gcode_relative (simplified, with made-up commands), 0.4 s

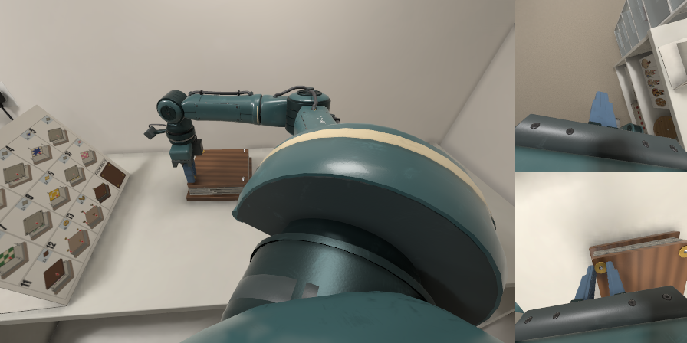R 454 -441 88, 0 0 -100, 49 -87 -1, 21. L 428 251 203, 37 -1 -93, -1 -100 0, 0. Base. Head -64 40. Camera 66 -76 519, 33 -69 -64, -90 -43 0

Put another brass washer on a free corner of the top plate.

T1 G91 G1 X0.0 Y-0.1 Z-4.0 A0.0 B0.0 C0.0 S13.9
